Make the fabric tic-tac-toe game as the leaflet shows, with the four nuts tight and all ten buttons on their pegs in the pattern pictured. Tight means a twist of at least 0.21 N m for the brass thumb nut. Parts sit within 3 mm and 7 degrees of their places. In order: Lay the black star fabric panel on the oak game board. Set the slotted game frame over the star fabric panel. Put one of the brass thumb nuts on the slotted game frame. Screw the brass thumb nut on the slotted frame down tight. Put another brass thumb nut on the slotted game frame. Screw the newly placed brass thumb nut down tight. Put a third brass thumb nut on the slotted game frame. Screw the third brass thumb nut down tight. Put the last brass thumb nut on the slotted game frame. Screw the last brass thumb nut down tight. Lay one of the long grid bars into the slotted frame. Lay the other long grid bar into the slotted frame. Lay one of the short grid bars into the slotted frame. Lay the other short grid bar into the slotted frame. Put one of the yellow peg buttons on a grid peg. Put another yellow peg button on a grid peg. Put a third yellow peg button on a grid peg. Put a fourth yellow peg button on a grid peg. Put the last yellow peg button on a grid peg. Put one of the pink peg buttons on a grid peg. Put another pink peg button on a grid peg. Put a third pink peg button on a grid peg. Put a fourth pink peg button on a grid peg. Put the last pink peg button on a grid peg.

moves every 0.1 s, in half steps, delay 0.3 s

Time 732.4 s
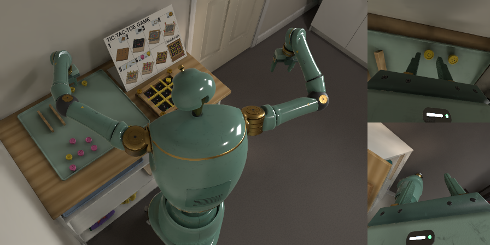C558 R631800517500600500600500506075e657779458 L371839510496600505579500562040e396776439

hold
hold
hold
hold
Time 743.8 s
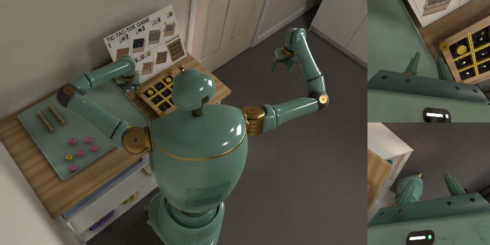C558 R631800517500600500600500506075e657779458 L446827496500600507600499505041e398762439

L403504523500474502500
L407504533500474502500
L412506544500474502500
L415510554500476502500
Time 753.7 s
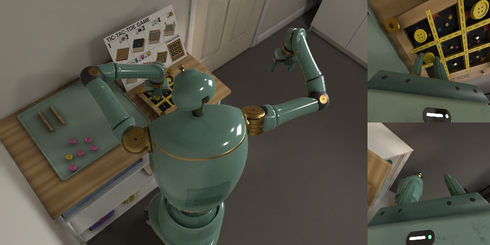C558 R631800517500600500600500506075e657779458 L481834495499600507599500515026e419758462

hold
hold
L502500498
hold
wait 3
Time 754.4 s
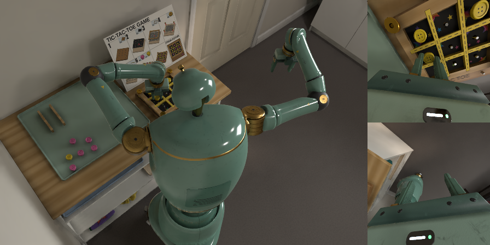C558 R631800517500600500600500506075e657779458 L481834495499600507599500515026e419758462

L500498498
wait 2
L500500498
hold
L500504500
L500504500
L500504500
L500502498
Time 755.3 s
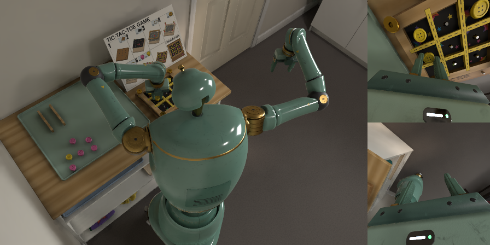C558 R631800517500600500600500506075e657779458 L481834495499600507599500515026e419758462

L500502498
L500502498
L500502500
L498502500
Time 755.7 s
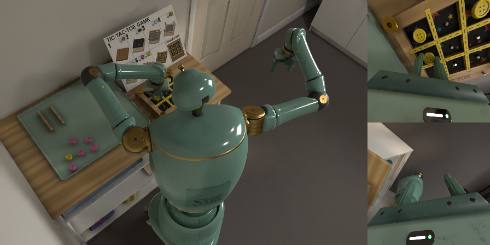C558 R631800517500600500600500506075e657779458 L481835495499600507599500515026e419759463

L498502500
L498504498
L498504500
L498504500
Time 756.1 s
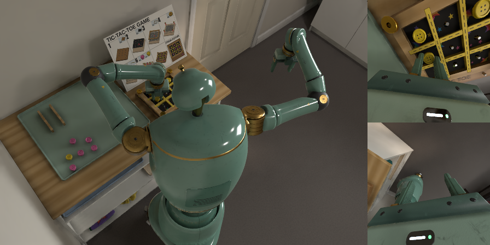C558 R631800517500600500600500506075e657779458 L481836495499600507599500515026e419759463

hold
L498502498
hold
hold
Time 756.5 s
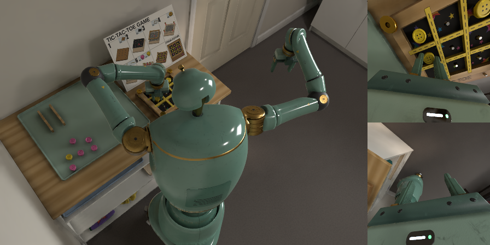C558 R632800517500600500600500506075e657779458 L481837495499600507599500515026e419760463

L500500500
hold
hold
hold
hold
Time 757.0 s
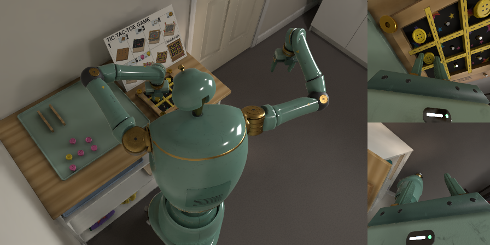C558 R632800517500600500600500506075e657779458 L481837495499600507599500515026e419760463

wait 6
L500500498500500500515
L500500498500500500510
hold
L500498500
hold
hold
